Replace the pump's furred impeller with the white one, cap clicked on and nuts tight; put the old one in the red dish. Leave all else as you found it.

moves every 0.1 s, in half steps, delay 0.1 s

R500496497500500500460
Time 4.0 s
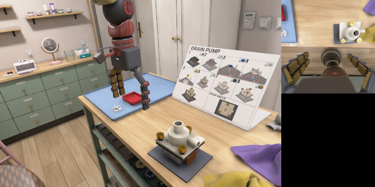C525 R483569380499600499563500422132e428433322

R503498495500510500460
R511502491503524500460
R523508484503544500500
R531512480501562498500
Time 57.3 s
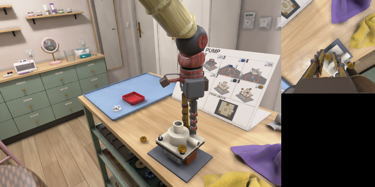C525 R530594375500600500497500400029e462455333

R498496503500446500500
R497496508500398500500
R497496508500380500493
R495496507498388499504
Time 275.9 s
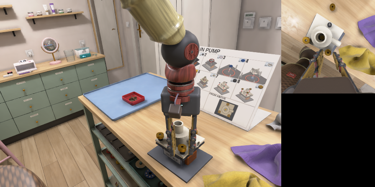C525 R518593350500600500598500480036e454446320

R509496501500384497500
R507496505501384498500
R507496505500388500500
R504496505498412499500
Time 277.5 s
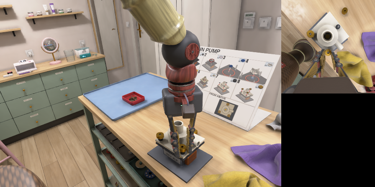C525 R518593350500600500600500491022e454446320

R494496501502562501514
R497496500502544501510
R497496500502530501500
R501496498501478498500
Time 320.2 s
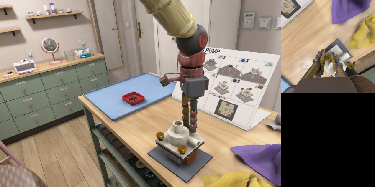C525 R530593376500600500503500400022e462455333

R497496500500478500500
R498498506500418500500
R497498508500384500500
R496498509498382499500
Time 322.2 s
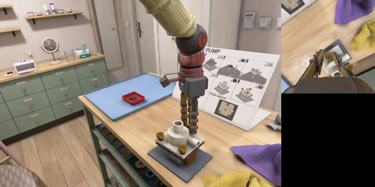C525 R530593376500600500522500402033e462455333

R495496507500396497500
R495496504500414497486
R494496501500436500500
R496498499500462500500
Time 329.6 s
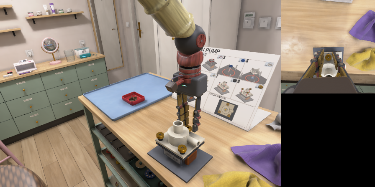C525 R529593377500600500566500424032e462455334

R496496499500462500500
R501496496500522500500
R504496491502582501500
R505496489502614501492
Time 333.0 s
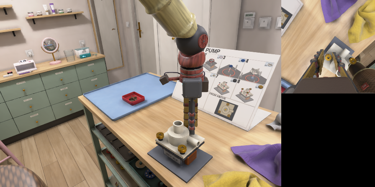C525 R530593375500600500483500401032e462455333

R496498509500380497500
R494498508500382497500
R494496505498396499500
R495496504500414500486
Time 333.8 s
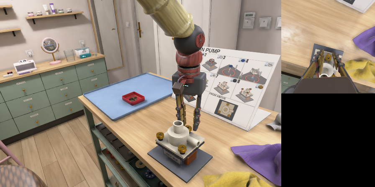C525 R529593378500600500585500447030e462455334

R505496489502614501500
R502496490502618501492
R502496490502604501500
R500496490500586500509
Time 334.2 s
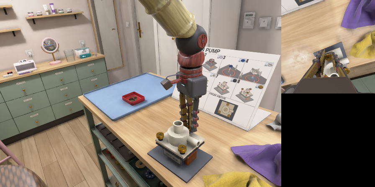C525 R530593376500600500525500403022e462455333

R497496493500564500500
R498496496500538500500
R497496500500478500500
R498498506500418500500
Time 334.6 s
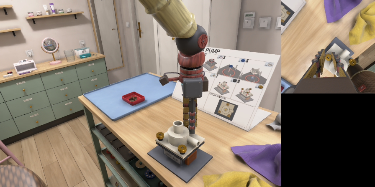C525 R530593375500600500487500401030e462455333

R497498508500386500500
R497498508498382499500
R494496505500396497500
R492496504501414498486
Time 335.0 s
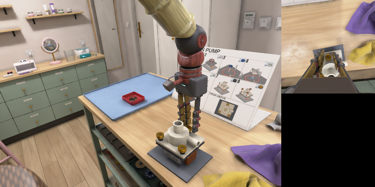C525 R530594377500600500559500420032e462455334

R494496501500436500500
R498496499500462500500
R502498497500522500500
R505498493500582500500
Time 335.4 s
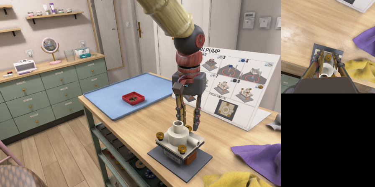C525 R529593378500600500585500447032e462455334

R504498491502614501500
R504496488502618501500
R501496488502604501500
R499496492500586500509
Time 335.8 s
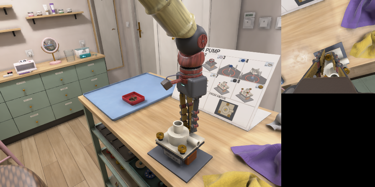C525 R530594377500600501534501406023e462455333

R497496493500564500500
R498496496500538500500
R497496500500478500500
R498496506500418500500
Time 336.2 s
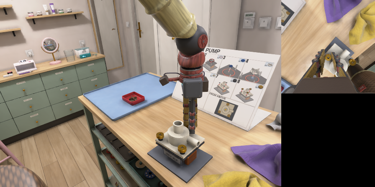C525 R530593375500600500487500401028e462455333

R497498508498384499500
R495498507498382499500
R494496505498396499500
R495496504500416500486
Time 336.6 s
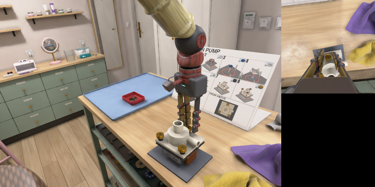C525 R530594377500600500559500419032e462455334

R496496502500436500500
R496498499500462500500
R500496497500522500500
R503496492502580501500
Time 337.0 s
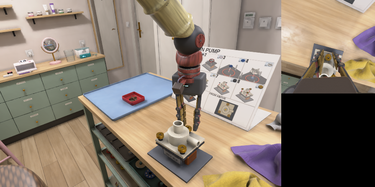C525 R529594378500600500585500447030e462455334

R507496490502614501500
R502498490502618501500
R500498490500604500500
R499496492500586500509
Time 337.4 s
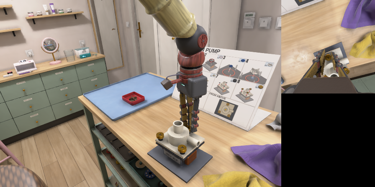C525 R530593376500600500525500403023e462455333

R497496493500564500500
R498496496500538500500
R497496500500478500500
R498496506500420500500
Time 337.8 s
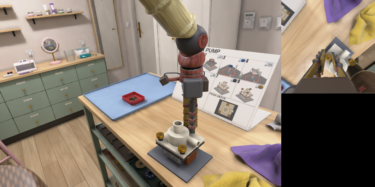C525 R530593375500600500488500401024e462455333

R496498509500386500500
R494498508498382499500
R494498505500396497500
R495496504501414498486
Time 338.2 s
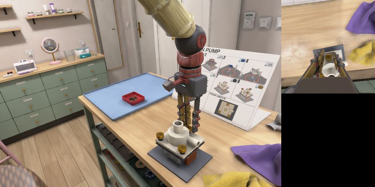C525 R530594377500600500559500419032e462455334

R494496501500436500500
R498496499500462500500
R501498496500522500500
R505498493500580500500
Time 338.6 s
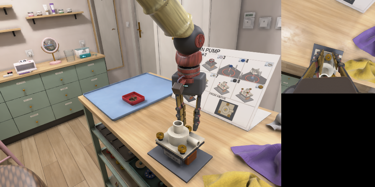C525 R529593378500600500585500447031e461455334

R504496491502614501500
R502496490502618501500
R500496490502604501500
R499496492502586501509
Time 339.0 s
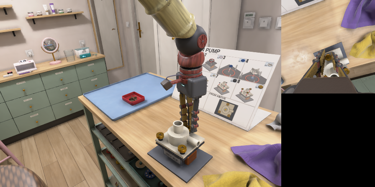C525 R530594376500600500525500403023e462455333

R497496493500566500500
R498496496500540500500
R497496500500478500500
R498496506500418500500
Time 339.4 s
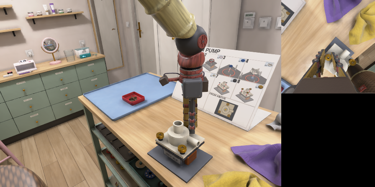C525 R530594375500600500487500401026e462455333

R497496508500384500500
R496498509498382499500
R494498505498396499500
R493496503498414499486
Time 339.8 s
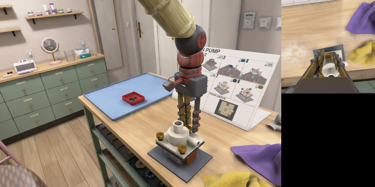C525 R530594377500600500559500419032e462455334

R494496501500436500500
R497496500500462500500
R501498496500522500500
R505496493502582501500
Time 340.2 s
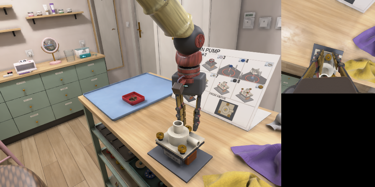C525 R529593378500600500585500447031e462455334

R504496491502614501500
R502496490502618501500
R500496490500604500500
R499496492500586500509
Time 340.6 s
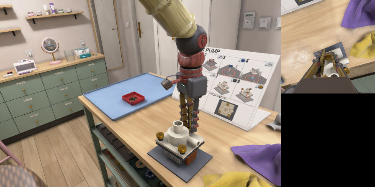C525 R530594376500600500525500403023e462455333

R497496493500564500500
R498496496502546501500
R498496496502526501500
hold
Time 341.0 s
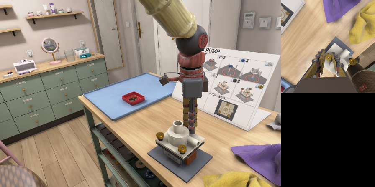C525 R530593375500600500483500401029e462455333

hold
hold
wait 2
R498498503500452497500
R498498506500406497500
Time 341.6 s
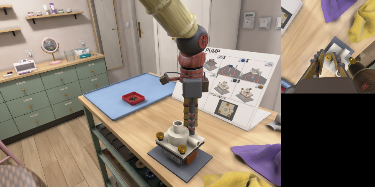C525 R530593375500600500481500402032e462455333

R496496509498380499500
R497496508498382499500
R495496507500396500500
R493498503500416500486
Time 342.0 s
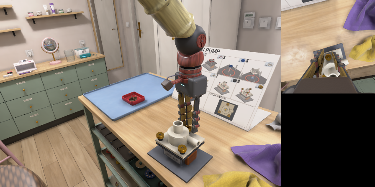C525 R530593377500600500551500414032e462455334

R494496501500436500500
R496498499500462500500
R500496497500522500500
R505496493500580500500
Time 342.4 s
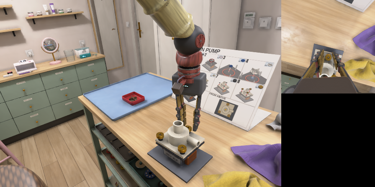C525 R529594378500600500585500447029e462455334

R504496491502614501500
R504496488502620501500
R501496488502606501500
R499496492500586500515
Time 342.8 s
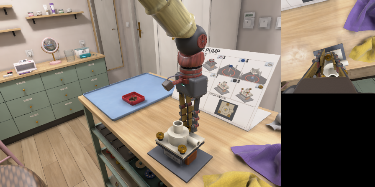C525 R530594377500600501534501406023e462455333

R497496493500564500508
R496496495500538500500
R497496500500478500500
R497496505500418500500
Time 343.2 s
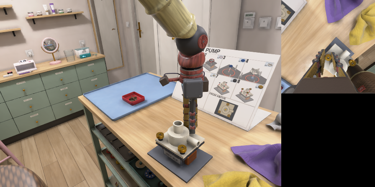C525 R530594375500600500489500401023e462455333

R496496509500386500500
R496498509498382499500
R495498507498396499500
R495498504498414499486
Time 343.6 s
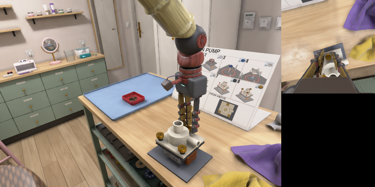C525 R530594377500600500551500414032e462455334

R494496501500436500500
R496496499500462500500
R501496496500522500500
R503496492502580501500
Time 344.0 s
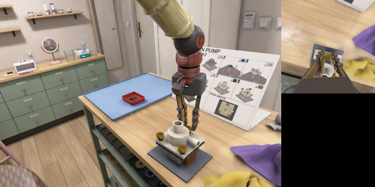C525 R529594378500600500584500445023e462455334

R505496489502614501492
R504496488502618501500
R501496488500604500504
R500496490500586500514
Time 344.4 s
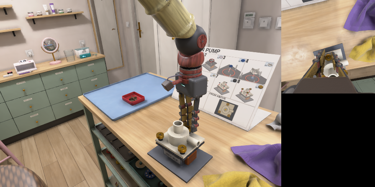C525 R530594377500600500534500406022e462455333

R499496492502564501509
R496496495502538501500
R497496500500478500500
R498496506498420499500
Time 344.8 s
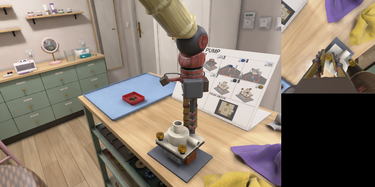C525 R530594375500600500487500401025e462455333

R499496509498386499500
R496498509498382499500
R494498505500396500500
R493496503500414500486
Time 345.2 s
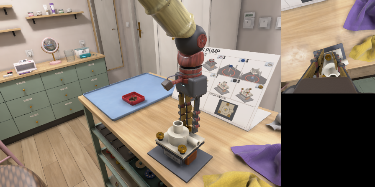C525 R530594377500600500551500414032e462455334

R494496501500436500500
R497496500501462498500
R500498497500522500500
R503498492502580501500
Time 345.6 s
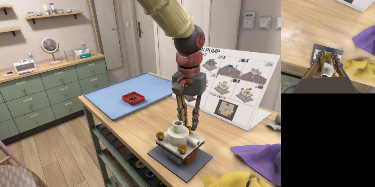C525 R529594378500600500585500447023e462455334

R504498491502614501493
R502498490502618501504
R501498491500604500500
R499498492500586500514
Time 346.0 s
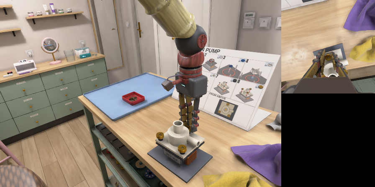C525 R530594377500600500543500410022e462455333

R497496493500564500510
R499496494500538500500
R500496500500478500500
R498498506500420500500
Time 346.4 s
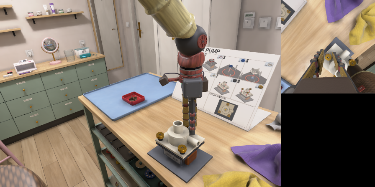C525 R530594375500600500487500401036e462455333

R496496509500386500500
R494496508498382499500
R494496505500396497500
R495498504501414498486
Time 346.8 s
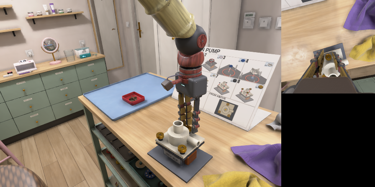C525 R530594377500600500542500409032e462455334

R496496502500436500500
R498496499500462500500
R501496496500522500500
R503498492502580501500
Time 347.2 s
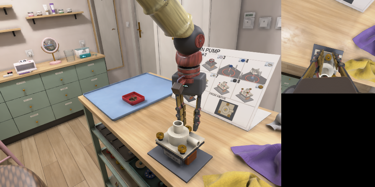C525 R529594378500600500584500445032e462455334

R504498491502614501500
R502498490502618501492
R501498491500604500500
R500496490500586500509
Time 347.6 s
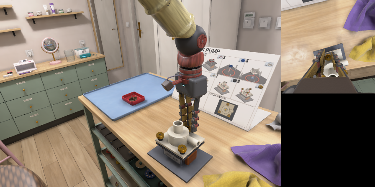C525 R530594377500600500534500406023e462455333

R499496492502564501500
R498496496502538501500
R497496500500478500500
R498496506498420499500
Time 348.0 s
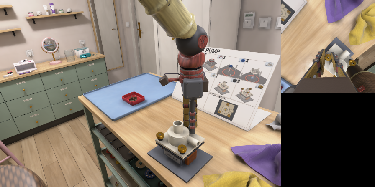C525 R530594375500600500489500401022e462455333

R497498508498386499500
R496498509500382500500
R494498505500396500500
R495496504500414500486
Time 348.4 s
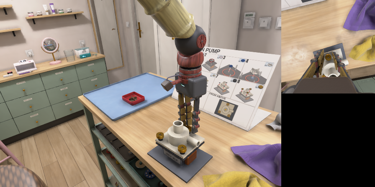C525 R530594377500600500551500414032e462455334

R494496501498436499500
R496496499500462500500
R500498497500522500500
R505498493502580501500
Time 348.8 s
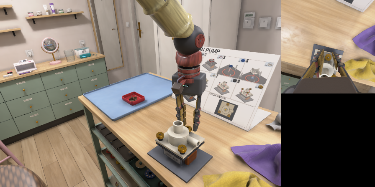C525 R529594378500600500585500447032e462455334

R507496490502614501500
R504496488502618501500
R500496490500604500500
R499496492500586500509
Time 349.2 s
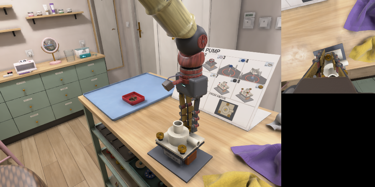C525 R530594377500600500534500406023e462455333

R497496493500566500500
R496496495500546500500
R498496496500526500500
R497496498
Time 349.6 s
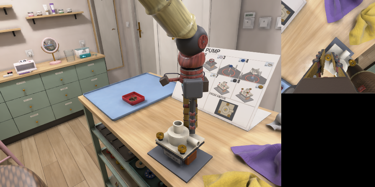C525 R530594375500600500486500401022e462455333

hold
hold
hold
hold
hold
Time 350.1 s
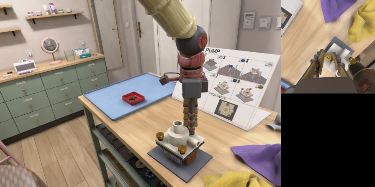C525 R530594375500600500481500402032e462455333

R496496502500450500500
R494496505500400500500
R493496507500374500500
R494498505500380500486
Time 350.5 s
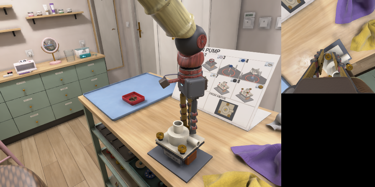C525 R530594376500600500514500401032e462455333

R496498502500408497500
R497498500501448498500
R500496497500518500500
R502496494502578501500
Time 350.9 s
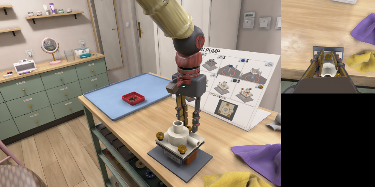C525 R529594377500600501571500429031e461455333

R503496492502602501500
R500496493502594501509
R499496494500572500500
R498496496500542500500
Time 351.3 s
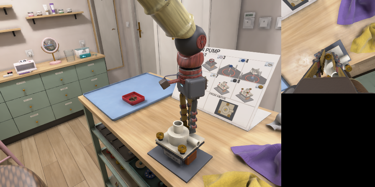C525 R530594376500600500513500401022e462455333

R497496500500480500500
R498496503500422500500
R497498505498398499500
R496498502498406499486
